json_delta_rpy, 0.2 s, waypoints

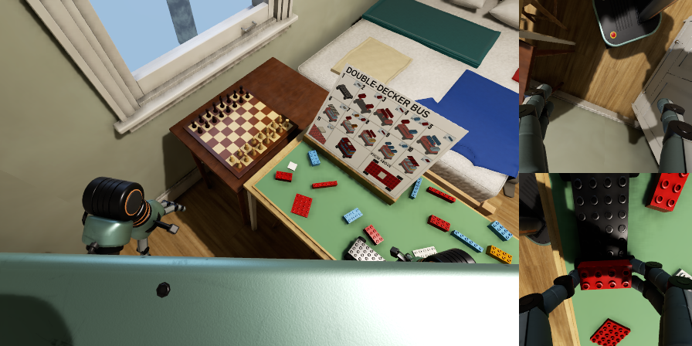R 177 -418 72, 0 0 -100, 74 -67 0, 57, tips 0 -38 145, 12 37 147, -12 36 147. L 257 257 242, 0 0 -100, -93 36 0, 126, tips 0 75 145, 12 -74 147, -12 -74 147. Base. Camera 114 0 862, 46 1 -89, 2 -100 0

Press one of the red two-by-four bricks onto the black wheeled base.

{"right": {"position": {"x": -0.8, "y": -0.2, "z": -2.4}, "grip": 0.34, "thumb": {"thumb_x": 0.0, "thumb_y": 32.2, "thumb_z": -9.7}, "index": {"index_x": 0.0, "index_y": -26.9, "index_z": -6.9}, "middle": {"middle_x": 0.0, "middle_y": -26.9, "middle_z": -7.0}}, "left": {"position": {"x": 0.1, "y": -0.3, "z": 0.1}}, "base": {"forward": 0.1, "left": 0.0, "turn_left": 0.0}}
